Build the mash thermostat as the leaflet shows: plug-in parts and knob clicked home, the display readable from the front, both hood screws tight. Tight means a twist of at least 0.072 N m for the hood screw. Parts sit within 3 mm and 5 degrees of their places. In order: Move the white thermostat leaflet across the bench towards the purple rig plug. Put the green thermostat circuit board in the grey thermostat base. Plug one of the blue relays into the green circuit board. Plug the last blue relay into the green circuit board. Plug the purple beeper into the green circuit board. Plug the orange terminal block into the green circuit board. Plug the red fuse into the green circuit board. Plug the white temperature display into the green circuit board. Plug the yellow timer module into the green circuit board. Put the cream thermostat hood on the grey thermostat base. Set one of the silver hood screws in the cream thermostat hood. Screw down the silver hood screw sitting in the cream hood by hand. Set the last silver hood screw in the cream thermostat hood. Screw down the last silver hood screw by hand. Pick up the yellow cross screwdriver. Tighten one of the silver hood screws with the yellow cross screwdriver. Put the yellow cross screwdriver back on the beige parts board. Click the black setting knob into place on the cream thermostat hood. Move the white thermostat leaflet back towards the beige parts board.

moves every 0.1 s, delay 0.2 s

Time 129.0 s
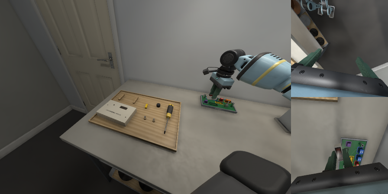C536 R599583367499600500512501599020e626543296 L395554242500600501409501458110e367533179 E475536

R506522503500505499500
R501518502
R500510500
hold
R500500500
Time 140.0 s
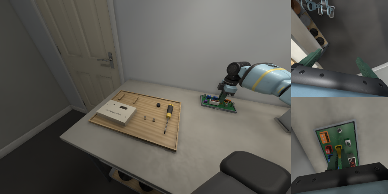C536 R620599375502600500465500406011e625545298 L395554242501600501409501458110e367533179 E475536

R500498501
hold
hold
R500498501
hold
hold
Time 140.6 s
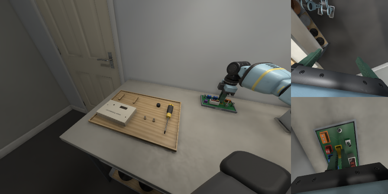C536 R620598375502600499465499406011e625545298 L395554242500600501409501458110e367533179 E475536

hold
R500497501
R500496501
hold
hold
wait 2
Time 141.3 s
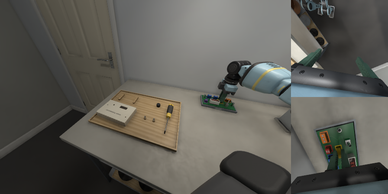C536 R620598375502600499465499406011e625545298 L395554242500600501409501458110e366533179 E475536

hold
R500501501
R500503501501500500514
R500503501501500500505
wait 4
R500487499 L506504510502496501460
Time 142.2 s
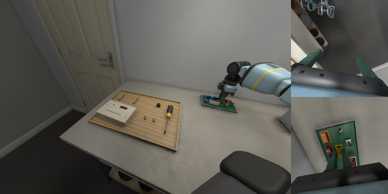C536 R620599375502600500465500406016e625545297 L395554242500600501409501458110e367533179 E475536

R500474499 L513509522504491502460
R497466499 L520514535507486504460
R490466499499500501496 L525518545510482505460
R471474497499499503500 L529520550511479505460
R452486496499499504500 L529520550511479505460e507492549
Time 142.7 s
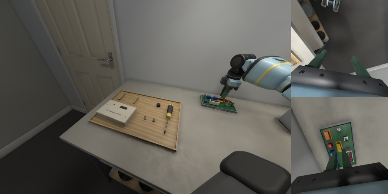C536 R619587374501600500465500406016e625543297 L401558253495600508417501444073e366532186 E475536

R438494494498498505500 L530520550511479506461
R433498493498498506500e493498508 L529519550511479506500
R431500493498499506500e489497510 L529519550511479505500
R430500493499499507500 L528519550512479505500
R430500492499498507500 L528519550512479505500
